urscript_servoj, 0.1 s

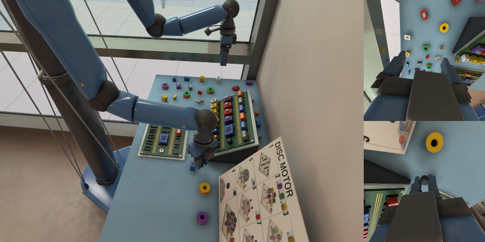R joints 4 6 80 0 -86 46, 473 -246 58, 0 0 -100, -77 -64 0, 21. L joints 7 20 88 0 -108 -7, 550 275 206, 0 0 -100, 0 -100 0, 94. Torso joints 830. Base. Camera 452 -717 761, -8 69 -72, 99 10 0
servoj([0.0768, 0.1124, 1.3991, 0.0003, -1.5068, 0.8028]) # right
rq_move(198) # right
servoj([0.1257, 0.3529, 1.5340, 0.0000, -1.8875, -0.1257]) # left
rq_move(0) # left
set_torso([0.830])
set_base([0.000, 0.000, 0.0000])

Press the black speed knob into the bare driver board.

servoj([0.0492, 0.0292, 1.5321, -0.0011, -1.5658, 0.9527]) # right
rq_move(255) # right
servoj([0.1257, 0.3526, 1.5349, 0.0000, -1.8876, -0.1257]) # left
set_base([0.000, 0.000, -0.0001])
